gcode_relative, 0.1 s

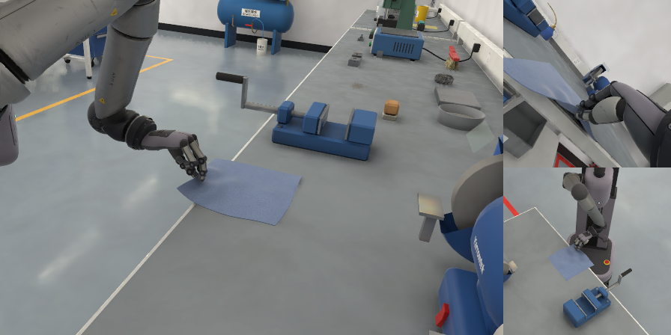R 412 -61 829, 41 -42 -81, 57 -57 59, 0, tips 13 32 106, 20 40 105, 5 43 107, -8 34 54. Camera 161 -702 1197, 44 78 -45, 89 -45 8

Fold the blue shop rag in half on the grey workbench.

G91 G1 X6.2 Y-5.8 Z8.6 A2.9 B2.9 C0.5 S0.0
